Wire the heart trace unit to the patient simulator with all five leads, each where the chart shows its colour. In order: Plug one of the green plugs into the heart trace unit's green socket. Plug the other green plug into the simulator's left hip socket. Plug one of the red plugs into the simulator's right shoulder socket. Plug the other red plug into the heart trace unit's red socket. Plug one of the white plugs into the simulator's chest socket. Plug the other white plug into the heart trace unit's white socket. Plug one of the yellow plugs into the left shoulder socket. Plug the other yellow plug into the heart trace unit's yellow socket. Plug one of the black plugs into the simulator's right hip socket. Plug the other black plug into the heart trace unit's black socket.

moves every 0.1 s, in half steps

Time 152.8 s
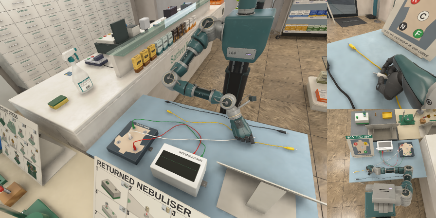C541 R588670374544590499498500400000t518536605i520558607m507545563r490541557l479541551e499618445

Rr500501499
R503502501t501511495i501489494r500502499
R503500501t501512494i501488493
R502496499t501513494
R502488499
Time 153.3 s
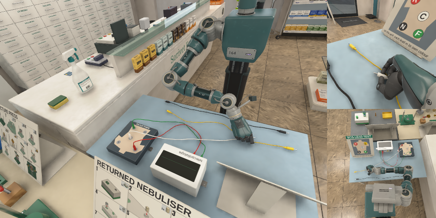C541 R588669373544590499498500400000t517537605i518558607m507545562r490543556l478542551e499618445

R502482499t501510495i502490494
R503480501t501506498i501493497
R503480501t501505498i501494497
R503478501
R501478502
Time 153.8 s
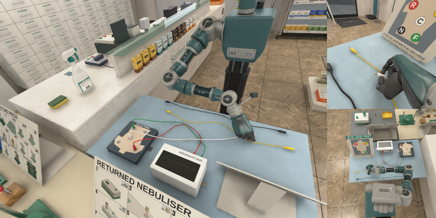C541 R589664373544590499498500400000t517537606i518558608m507545562r490543556l478542551e498617444

R498474504
R496470505
R494468506
R496474505
R498484504
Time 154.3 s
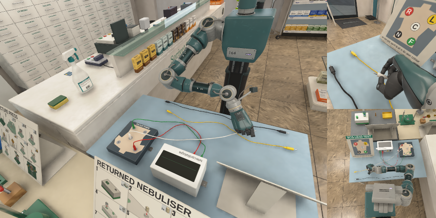C541 R587657374544590499498500400000t517537606i518558608m507545562r490543556l478542551e495614444

hold
hold
R496498500502506499500
R489496502501514497500e495502510
R481494503502522496500t501506497i501493497
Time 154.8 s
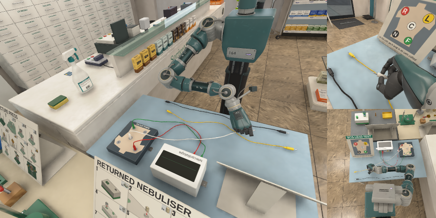C541 R585657375545589497492500400000t517537606i518558608m507545562r490543556l478542551e495613445

R473494503503528493500
R471492502503532493500
R470494505503532493500
R470492505503532493500
R469494503505532492500
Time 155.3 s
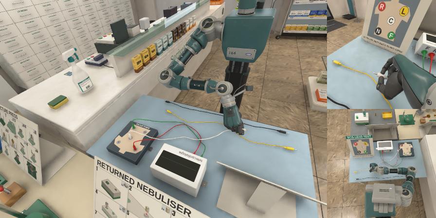C541 R577655375549586486465505406000t517537606i518558608m507545562r490543556l478542551e494617452

R469494503505532492500
R471492502505532492500e497508518
R472492504503532493500
R472490504503532493500
R471492507505534492500
